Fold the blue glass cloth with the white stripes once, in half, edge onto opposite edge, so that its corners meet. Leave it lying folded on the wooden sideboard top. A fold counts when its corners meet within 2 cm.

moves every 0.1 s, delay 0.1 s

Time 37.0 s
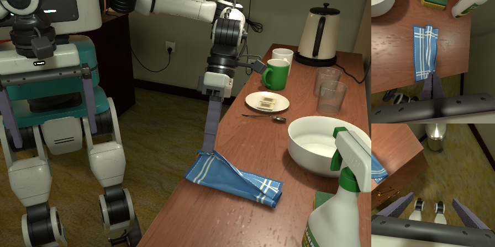C531 R438591386500600500407500462128e364538378 L514613405484589457475454415002e531559506

L500515516488505502500
L500513512490504501500
L501508506494502501500
L501503502
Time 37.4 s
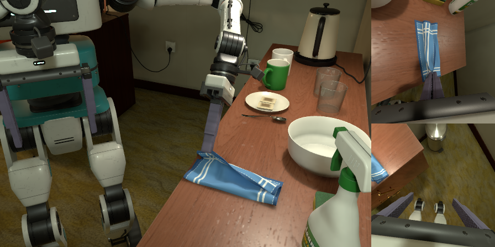C531 R438591386500600500407500462128e364538378 L514619412478580444471440426002e530545522

hold
hold
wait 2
L501503507497500501500
L503507514494501503500
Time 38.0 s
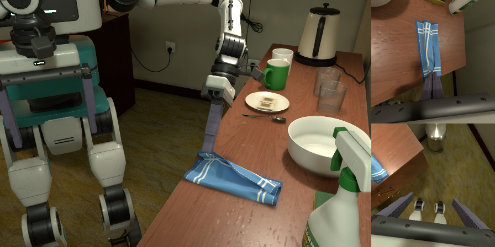C531 R438591386500600500407500462128e364538378 L514619412478579443471439426002e530543524

L503510516492501503500
L504513514492500503500
L503513511494499503500
L503510508496500502500
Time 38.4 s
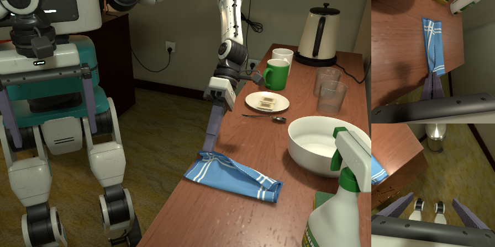C531 R438591386500600500407500462128e364538378 L515624419474572435474430433002e528536527

L502505504498500500500
hold
L499501500500500500500
hold
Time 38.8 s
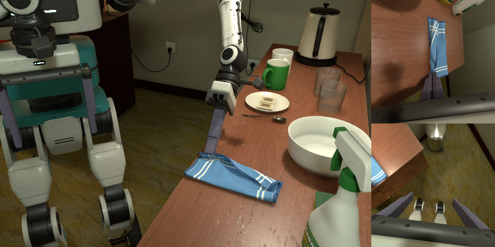C531 R438591386500600500407500462128e364538378 L516626421474570433475428435002e528536527

L500500500
hold
hold
L502499502
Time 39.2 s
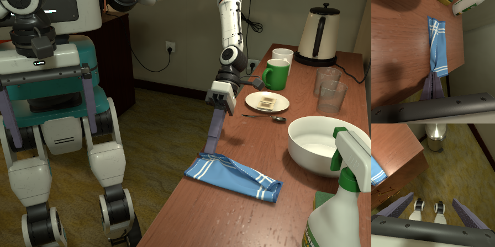C531 R438591386500600500407500462128e364538378 L516626421474570433475428435002e528536527

L504498505
L504498506
L503498504
L502499502
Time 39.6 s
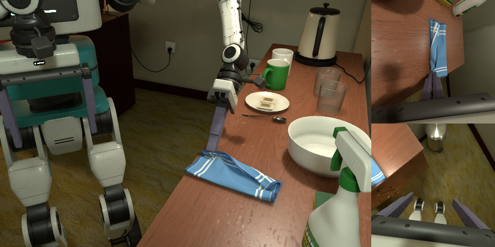C531 R438591386500600500407500462128e364538378 L517625423474570433475428435002e528535528

hold
hold
hold
L500500500500500500518
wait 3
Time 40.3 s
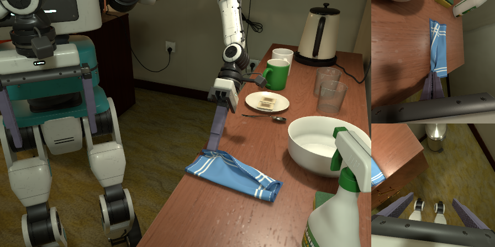C531 R438591386500600500407500462128e364538378 L518625423474570433475428435002e527534529

hold
hold
L501499503
L504497509501500499500
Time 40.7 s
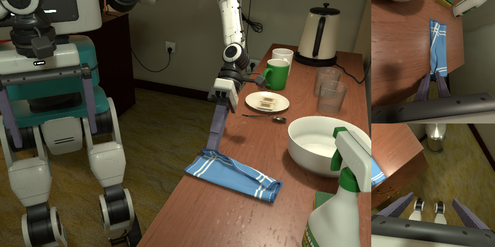C531 R438591386500600500407500462128e364538378 L518625423474570433475428435020e527534529

L507493512504500498500
L508489511508500497500
L509485507510500496500
L510482502512501496500
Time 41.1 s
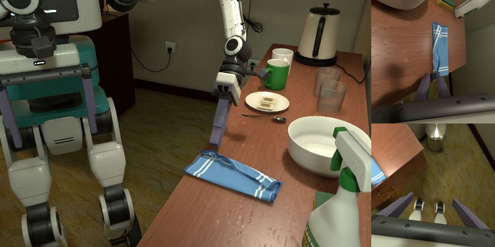C531 R438591386500600500407500462128e364538378 L520622427476574438473433431020e526529530

L509485500510500497500
L506493500
hold
hold
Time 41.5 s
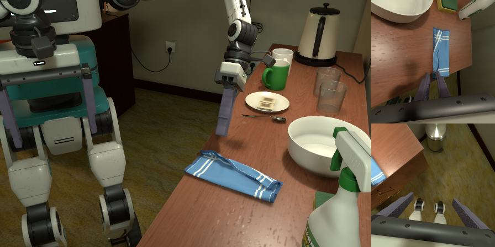C531 R438591386500600500407500462128e364538378 L524616428480583448470444423020e526525528

hold
L503498490504502497487
L508497481508503495500
L513497479509503495500
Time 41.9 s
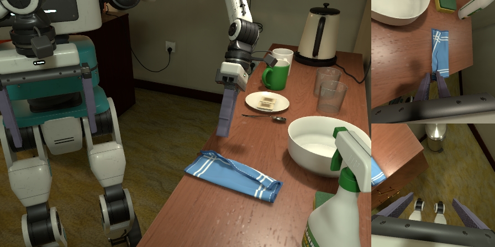C531 R437591386500600500407500462128e364538378 L525616425481585452467448421020e527527527

L515497481509502495500
L515498480509501494500
L515499474511502493500
L515500470513504493500
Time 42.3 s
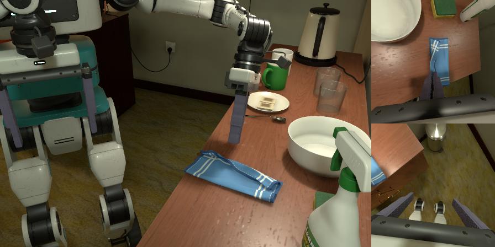C531 R438591386500600500407500462128e364538378 L531615416486593465461462416004e530558517

L514502468513505493500
L513504468513505492500
L513506469513505492500
L512507471512504493500
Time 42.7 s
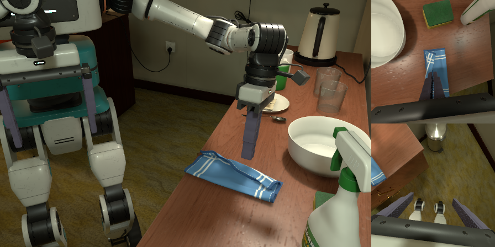C531 R438591386500600500407500462128e364538378 L538617401494599488452487413004e526569480

L510506476510504494500
L508505482507503495500
L505503490504502497500
L503501496
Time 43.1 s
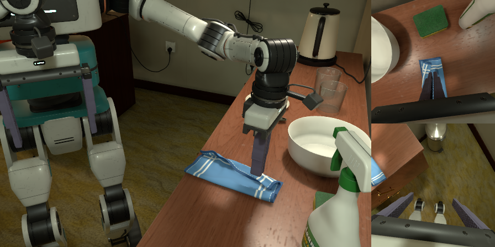C531 R438591386500600500407500462128e364538378 L541619393499600500449500414004e521566465

hold
hold
L499506499499502500500
L497513498499503500500
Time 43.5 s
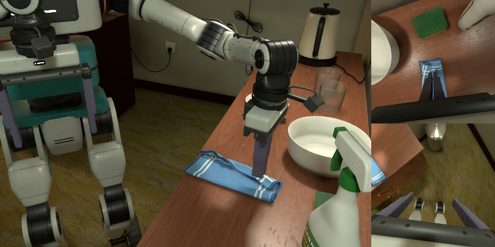C531 R438591386500600500407500462128e364538378 L542619393500600500448500415004e521565463

L497517498500502500500
L498517499500501500500
L499514500
L500510500
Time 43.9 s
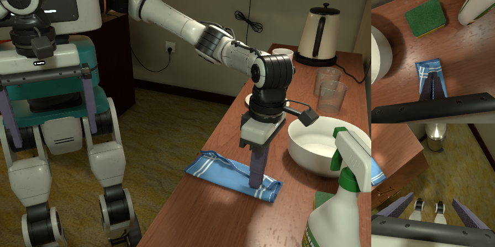C531 R438591386500600500407500462128e364538378 L540626392500600500445500416004e520568464

L500505499500500500497
hold
hold
L501500500500500500509
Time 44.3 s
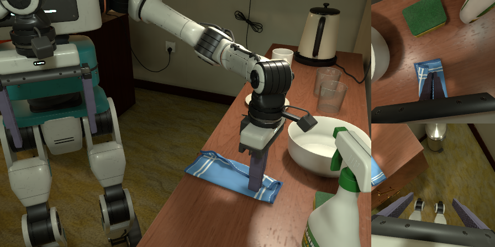C531 R438591386500600500407500462128e364538378 L540628392500600500445500416004e519569464

hold
L500500500
hold
hold
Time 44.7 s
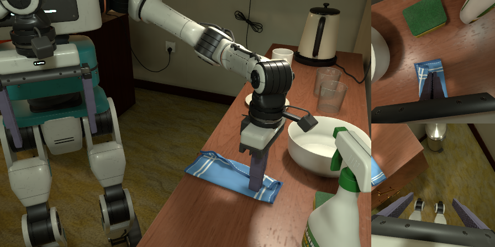C531 R438591386500600500407500462128e364538378 L541628392500600500445500416003e519569463

hold
L500500500500500500536
hold
hold
hold
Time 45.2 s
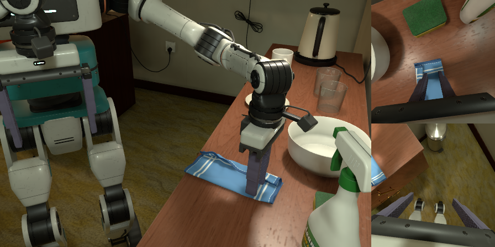C531 R438591386500600500407500462128e364538378 L541628392500600500445500416039e519569464

hold
hold
hold
hold
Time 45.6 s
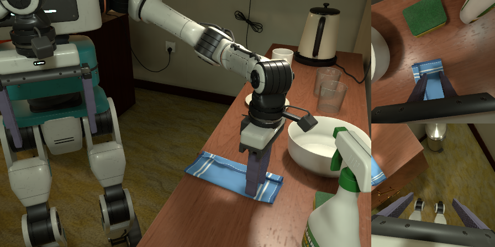C531 R438591386500600500407500462128e364538378 L541628392500600500445500416039e519569464

hold
hold
L500499500493500504500
L500498500488500508500
L501499501491500506500
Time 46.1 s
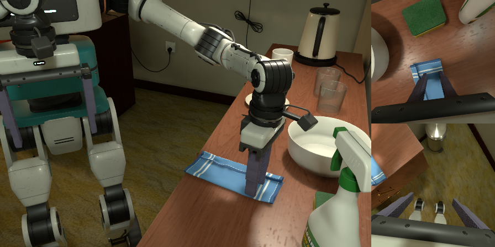C531 R437591386500600500407500462128e364538378 L540628392497600496445495416039e520570466

L499501499
L498502497
L496502494
L495502492
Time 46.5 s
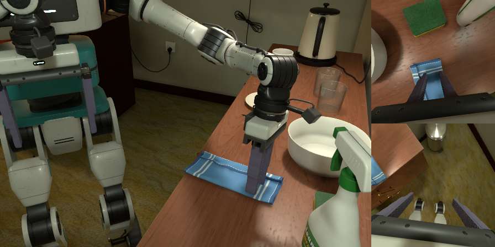C531 R437591386500600500407500462128e364538378 L540628391492599488446486417039e522571470

L495502492
L497502495
hold
hold
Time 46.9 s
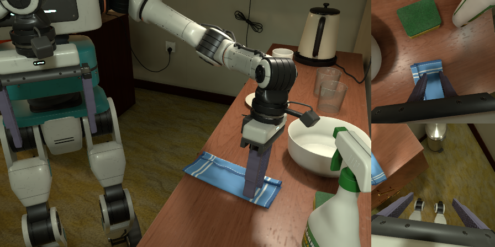C531 R437591386500600500407500462128e364538378 L539628389492599488446486417039e520571467

L503502500
L507502500
L511502500
L513502500
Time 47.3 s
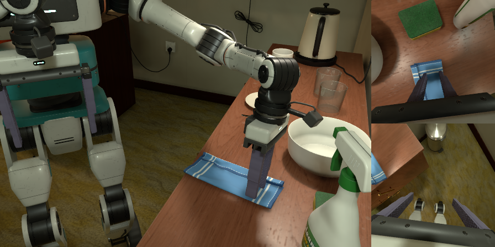C531 R437591386500600500407500462128e364538378 L541628389492599488446486417039e520570467

L512502500
L509501500
L505497500
L502492500
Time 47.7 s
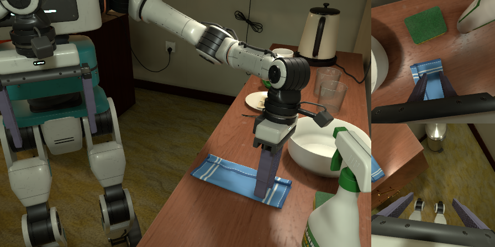C531 R438591386500600500407500462128e364538378 L545628389492599488446486417039e520569465

L501486500
L500484500
L500489500
Le502495500
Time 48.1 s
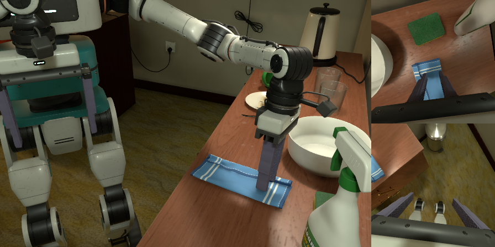C531 R438591386500600500407500462128e364538378 L545622389492599488446486417039e521567465

hold
hold
L497500502500506499540
L495499503500512499540
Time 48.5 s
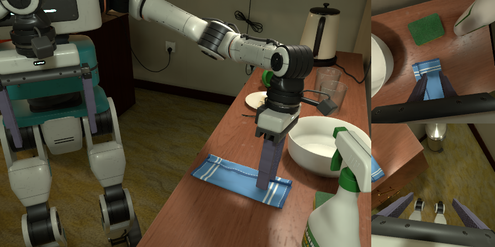C531 R438591386500600500407500462128e364538378 L545622389492599488445486418039e522566465

L493499505501515499540
L492499505501516498540
L492500505500517498540
L493500505500517499540
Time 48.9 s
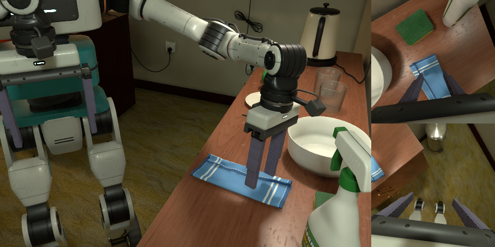C531 R438591386500600500407500462128e364538378 L542621391493599491427488433075e522566467

L494500506501517499540
L494499506501517498540
L494500505500517498520
L494500504500517499500
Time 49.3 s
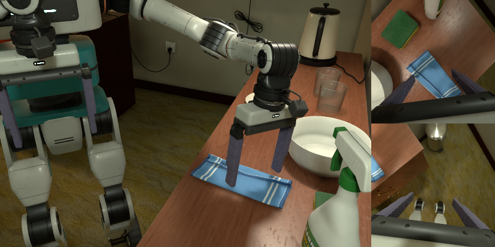C531 R438591386500600500407500462128e364538378 L539621393493600493411491455122e523566469

L494500504501516499500
L494500504501516498500
L495501505500517498500
L496502505500517499500
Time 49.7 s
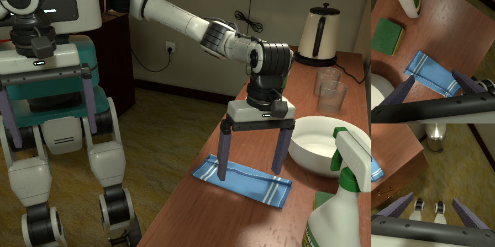C531 R438591386500600500407500462128e364538378 L536621395494600496402494479122e523567470

L496502504501516499500
L496501504501516498500
L496501504500517498500
L497502504501517499500
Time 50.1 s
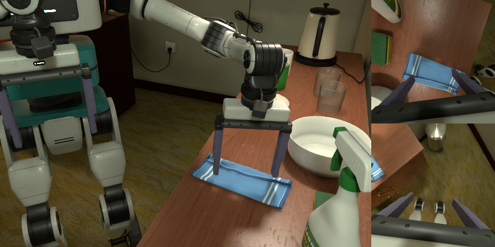C531 R438591386500600500407500462128e364538378 L535622397496600498400496505122e524567471

L497503504501517499500
L497502503500516498500
L498502504500516498500
L499502503501516498500
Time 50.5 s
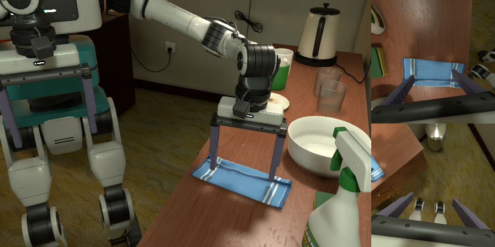C531 R438591386500600500407500462128e364538378 L533623399498600499405499530122e524567473

L499503502501514499500
L499503502500511499500
L499506502500507499500
L500510501500502500500e501500502
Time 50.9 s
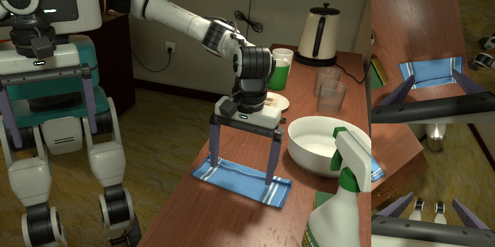C531 R438591386500600500407500462128e364538378 L533624400500600500413500548122e525567474

L500510500
L501507502
L502504504
L504501507
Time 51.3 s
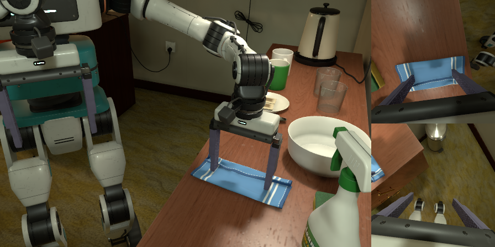C531 R438591386500600500407500462128e364538378 L533628400500600500413500549122e525567475

L505500509
L506500510
L507499511
L506499511
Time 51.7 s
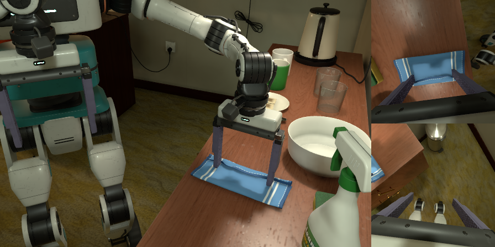C531 R438591386500600500407500462128e364538378 L536628404500600500413500549122e526567478

L506500510
L506500510
L505499509
L503499507
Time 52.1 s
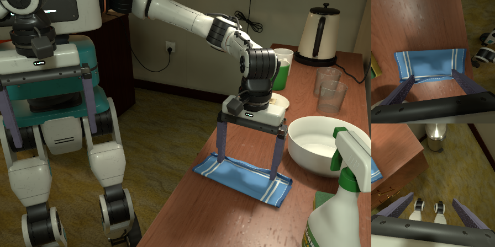C531 R438591386500600500407500462128e364538378 L538628409500600500413500549122e528566483

L502500503
L501500501
hold
hold
hold
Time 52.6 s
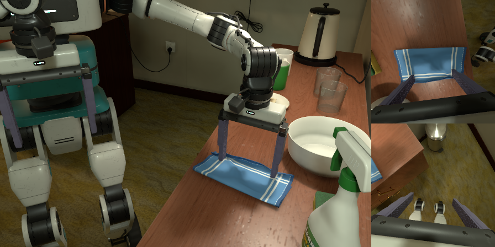C531 R438591386500600500407500462128e364538378 L539628410500600500413500549122e528566485

L499495498
L498489496
L498486496
L499486497
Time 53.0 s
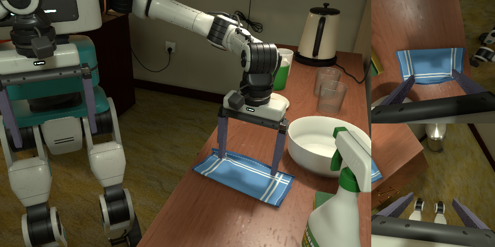C531 R438591386500600500407500462128e364538378 L538624409500600500413500549122e528565483

L499491499
hold
hold
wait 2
L497499501500495500460
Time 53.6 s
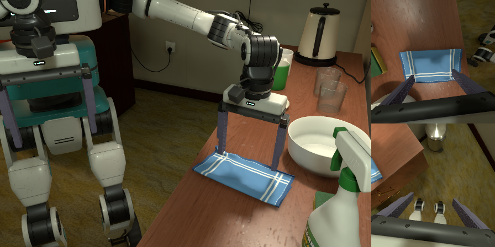C531 R438591386500600500407500462128e364538378 L538621409500600500413500549122e528564483

L493499502500490500460
L491499503500487499460
L491499504500485499460
L491499504500484500460
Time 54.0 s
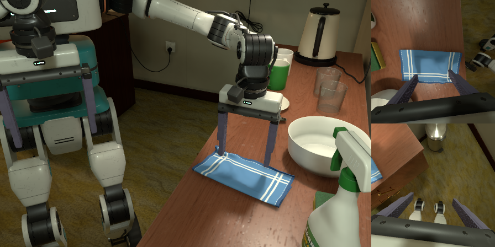C531 R438591386500600500407500462128e364538378 L535621410501600500407501537088e528565484

L490499504501484500460
L490499504501484499460
L490500504500483499460
L491500504500483500475
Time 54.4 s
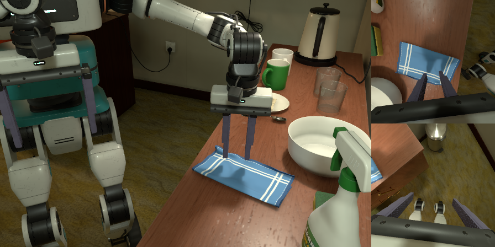C531 R438591386500600500407500462128e364538378 L531620411502600501401502513031e528566485

L491500504500484500500
L491500504500484500500
L492500504500484500500
L492500504501484500500
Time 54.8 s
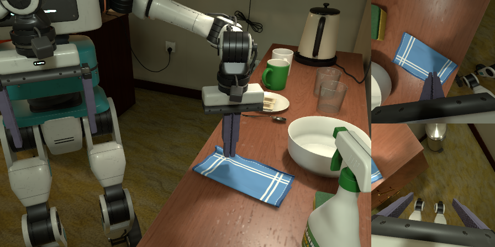C531 R438591386500600500407500462128e364538378 L527620413502600501401503487003e528567486

L492501504501483499500
L492501504500483499500
L493501504500484500500e501499503
L494501504500484500500
